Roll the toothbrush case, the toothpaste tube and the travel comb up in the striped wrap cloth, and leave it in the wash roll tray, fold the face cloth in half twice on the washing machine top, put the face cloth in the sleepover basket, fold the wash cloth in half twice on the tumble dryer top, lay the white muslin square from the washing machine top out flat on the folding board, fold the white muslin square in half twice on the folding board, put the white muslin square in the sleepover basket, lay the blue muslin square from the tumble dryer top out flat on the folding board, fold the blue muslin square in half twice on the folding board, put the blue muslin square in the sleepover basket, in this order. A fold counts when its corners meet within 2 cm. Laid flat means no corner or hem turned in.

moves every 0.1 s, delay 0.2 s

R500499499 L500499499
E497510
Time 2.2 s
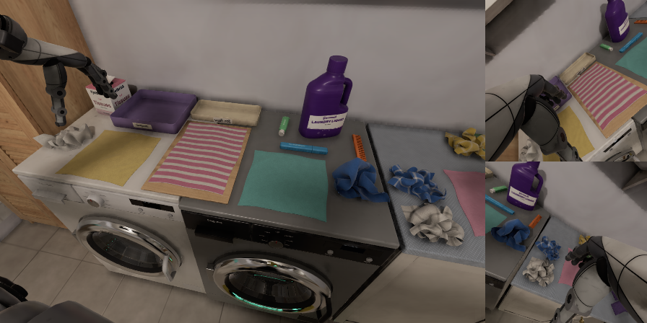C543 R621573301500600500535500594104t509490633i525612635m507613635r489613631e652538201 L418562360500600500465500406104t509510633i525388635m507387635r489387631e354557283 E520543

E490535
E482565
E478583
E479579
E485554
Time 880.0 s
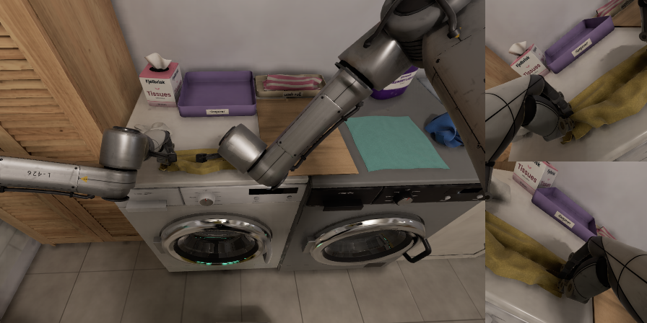C549 R495629364500599514500486599000t518548632i525560635m506559634r489557631e562524332 L445629364500599513501513401000t518454633i525440636m506442634r489446632e367556298 E500549

Rt501512495 Lt501485494
Rt501512495 Lt501485494
Rt501512495 Lt501485494
Rt501512495 L501499499t501485494
R501500499t501512495 L501500499t501485494
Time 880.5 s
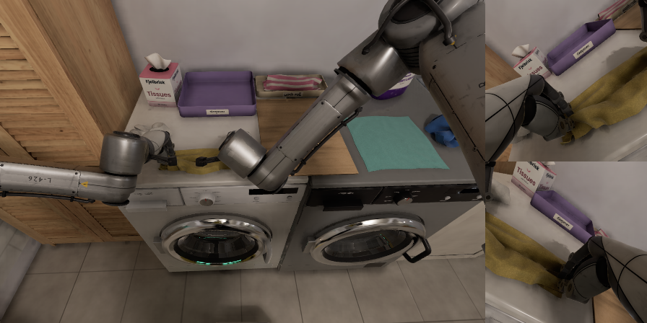C549 R495630364500599517500483599000t518548632i525560635m506559634r489557631e563527332 L445629364500599516501516401000t518454633i525440636m506442634r489446632e366557297 E500549

R501501499t501512495 L501502499t501485494
R501502499t501512495 L501502499t501485494
R501502500t501512495 L501502499t501485494
R501502500t501512495 L501502499t501485494
R501502499t501512495 L501502499t501485494
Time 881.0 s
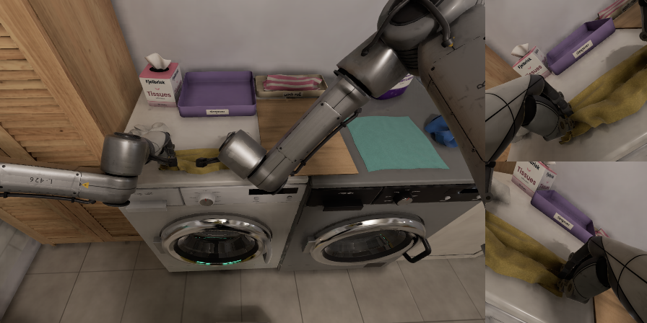C549 R495630364500599517500483599000t518548632i525560635m506559634r489557631e563527332 L445630364500599516501516401000t518454633i525440636m506442634r489446632e367558297 E500549

R501502499t501512495 L501502499t501485494
Rt501512495 Lt501485494
R501502499t501512495 Lt501485494
Rt501512495 Lt501485494
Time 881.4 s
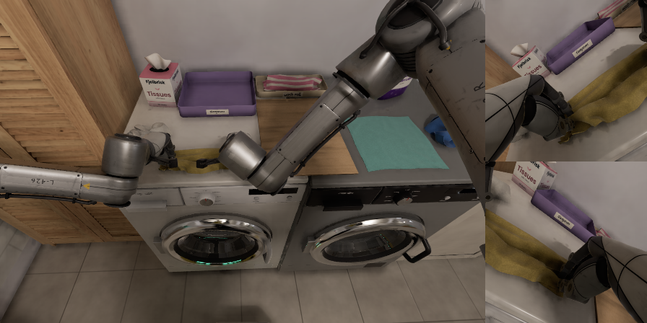C549 R495631364500599517500483599000t518548632i525560635m506559634r489557631e563528333 L445631364500599516501516401000t518454633i525440636m506442634r489446632e367559298 E500549

Rt501512495 Lt501485494
R501501500t501512495 Lt501485494
Rt501512495 Lt501485494
Rt501512495 Lt501485494
Rt501512495 L501501500t501485494
R501501501499500500500t500508497i499492497m500498499r500501500 L501501501499500500500t501489495i498510496m500502499r500498500
R501501504498500500500t499500500i499497499m500501500r500503500 L501501504498500500500t500497499i499505498m501500500r500496500
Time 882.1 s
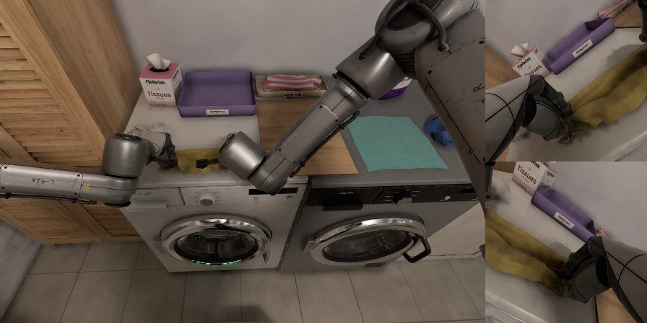C549 R495632364500599517500483599000t518548632i525560635m506559634r489557631e563529333 L445631364500599516501516401000t518454633i525440636m506442634r489446632e367559298 E500549

R500500506497500500500t498489502i500504500m500506501r500509500 L501501506497500500500t498508501i500498499m500494501r500490500
R500500507497500500500t498491502i500502500m500503501r500505500 L501500507497500500500t499506502i500499500m500497501r500494500
R500501506497500500500t498487502i500506500m501506501r500506500 L501500506497500500500t498510502i500495500m500494501r500493500
R501501504497500500500t498489502i500503500m500502500r500502500 L502501505497500500500t499508501i500498500m500498500r500498500
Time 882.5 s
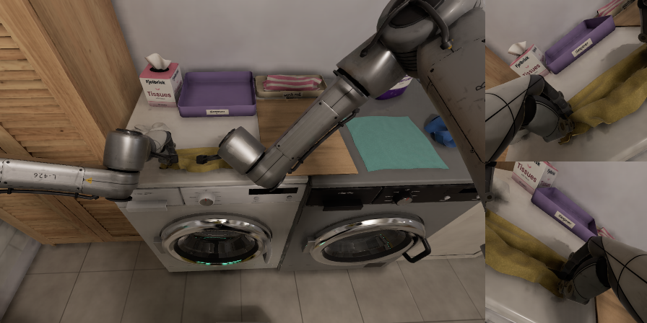C548 R495631366500599514500486599002t518544632i525562635m506563635r489563631e563528333 L445631366501599513501513401001t518456633i525439635m506439635r489440631e367558299 E500549

R501502504t498486502i500505500m500505500r500505500 L501502504498500500500t498511501i500495500m500495500r500495500
R501502504499500500500i500502500m500502500r500503500 L501502503498500500500t499508501i500499500m500499500r500499500
R501502503498500500500t497485502i500505501m500505501r500505500 L501502503t498510500i500496500m500497500r500496500
R501503502i500502501m500502501r500502500 L501502503499500500500t499509501i500498500r500498500
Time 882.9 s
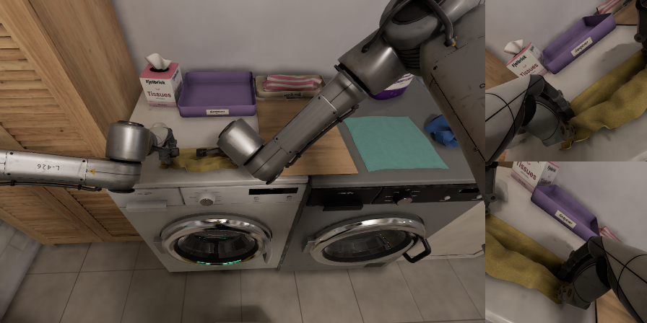C549 R494631369500599510500490599016t516535633i525567635m506567635r489567631e563527333 L445631368501600509501509400013t516464634i525435635m506434635r489434631e368556300 E500549

R501503502499500500500t497485501i500505500m500505500r500505500 L501502503499500500500t498511500i500495500m500495500r500495500
R500503502499500500500t498488501i500501500m500501500r500501500 L501502502i500497500m500497500
R500503502t498486501i500504500m500504500r500504500 L501502502499500500500t498511500i500495500m500494500r500494500
R501503502499500500500i500502500 L501502502m500497500r500497500
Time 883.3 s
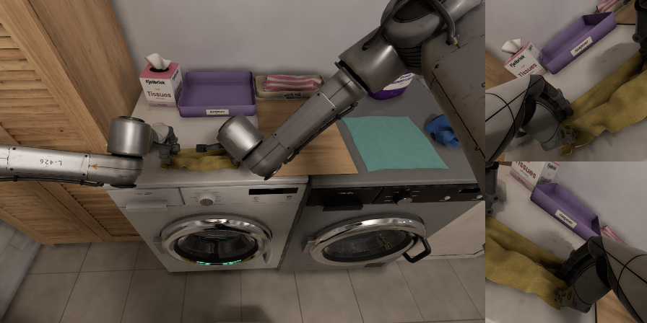C549 R494631370500600508500492600028t515528634i525571635m506571636r489572631e563527332 L446631370501600507501507400024t515471634i525431635m506431635r489430631e369556301 E500549

R501503502t498487500i500505500m500506500r500506500 L501502502499500501500t498511501i500494500m500494500r500495500
R501503502t498485500i500508500m500508500r500507500 L501501502t498513500i500492500m500493500r500493500
Rt497483499i500510500m500510500r500510500 Lt497516500i500490500m500490500r500490500
L501502500t498514499i500492500m500490500r500491500
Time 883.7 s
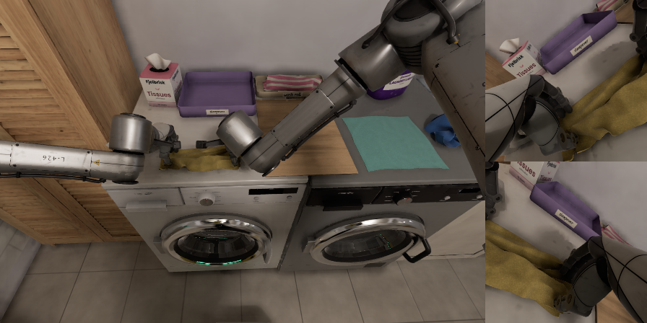C549 R494631371500600506500494600040t513519634i525575635m506576636r489577631e563526332 L446631371500600506501506400037t514478633i525425635m506425635r489425631e370555302 E500549

Ri500504500 Lm500492500
Rt499491500i500499500m500499500r500501500 Lt499506500i500499500m500498500r500498500
Rt500507500i500495499m500496499r500496500 L501500499t500492501i500504500m500503500r500504500
Rt501518500i499491499m500495499r500493500 Lt500500501i500499500m500501500r499500500
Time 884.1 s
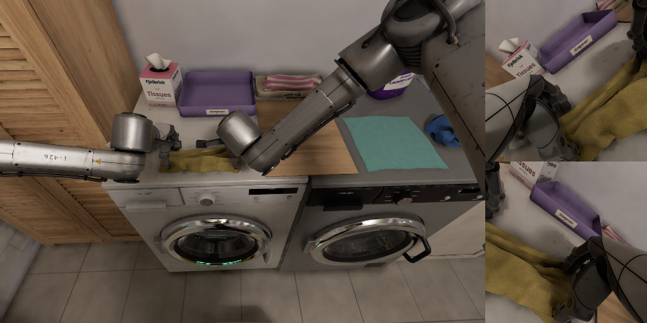C549 R494631372500600506500494600060t512508633i525584635m506584636r489585631e563526332 L446631372500600506501506400061t512492633i525416635m506414635r489415631e371555303 E500549

R501503499t502525498i499490498m500494498 Lt501497500i500499500r500499500
Rt501522498i499491499m500494499r500494500 Lt501495500
Rt500510499m500494500r500493500 Lt501494500
Rt499500501i500497501r500492500 Lt500494500i500502500m500501500r500502500
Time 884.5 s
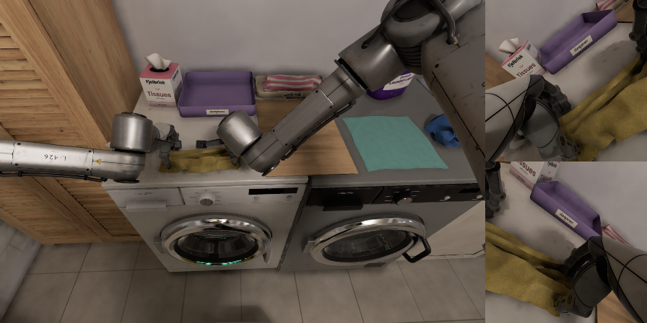C549 R494631371500600506500494600035t515525633i524574634m506578634r489579631e563526333 L446631372500600506501506400058t512490633i525416635m506415635r489415631e370555303 E500549

Rt498497501m500496501r500493500 Lt501488500i499507500m500504500r500505500
Rt499497501i501498500m500497500r500494500 Lt500498500i500499500m500500501r500499500
Rt499497501i501498500m500497500r500495500 Lt500497500i500501500m500501500r500500499
Rm500498500 Lt500493500i500504500m500503500r500503500
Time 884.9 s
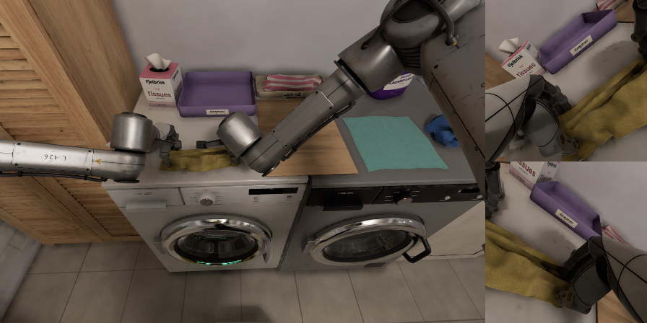C549 R494631372500600506500494600024t515531632i524570635m506572635r489570631e563527332 L446631372500600506500506400046t513481634i524420635m506417635r489418632e370555303 E500549

Rt499496501r500498500 Lt500491499m500504499r500508500
Rm500498500r500498500 Lt500494500
Lt500498500i500502500m500502500r500506500
Lm500502500r500504500
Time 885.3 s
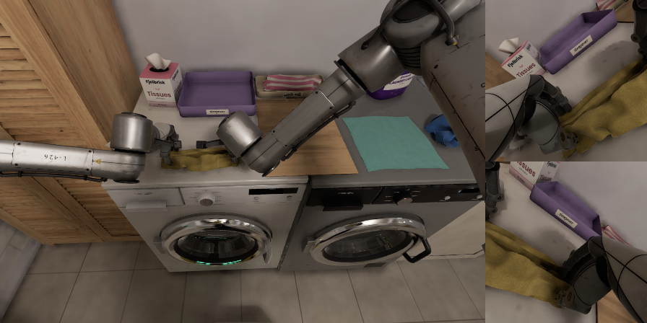C549 R494631372500600506500494600022t515531633i525568635m506570635r489565631e563527332 L446631372500600506501506400037t514475633i524423635m506420635r489422631e370555303 E500549

Rr500499500 Lr500503500
Ri500500501 Lt500501500m500502500r500502500
Rt499495502m500500501
R501501498503500500500t499493502i500504501m500504501r500505501 L501499498504500500500t499503500i500498500m500499500r500498500
R501500497505500500500t499497501r500507500 L501498497507500500500i500497500r500495500
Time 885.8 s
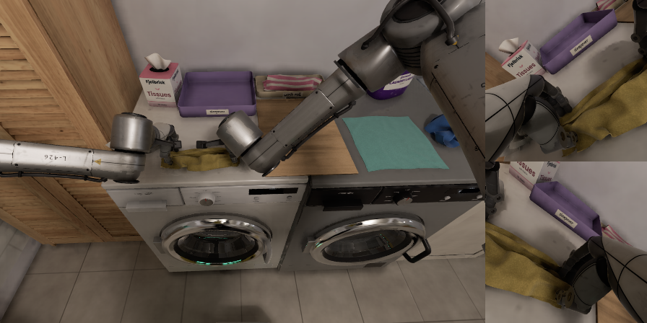C549 R494631372500600506500494600022t515530633i525568635m506568635r489563631e563527332 L446631372500600506500506400035t514475633i524424635m506422635r489427631e370555303 E500549

R501501496506500500500t499494501i500508500m500508500r500513500 L501498496509500500500t499506500i500493500m500494500r500489500
R501501496507500500500t500499501i500502500m500502500r500506500 L501498496510500500500t499503500i500497500m500498500r500494500
R501500496507500500500t499494501i500504500m500504500r500506500 L500497496510500500500t499506501i500496500m500496500r500494500
R501500496507500500500t499495501i500501500m500501500r500501500 L500498497510500500500t500502501i500501500m500501500r499500500
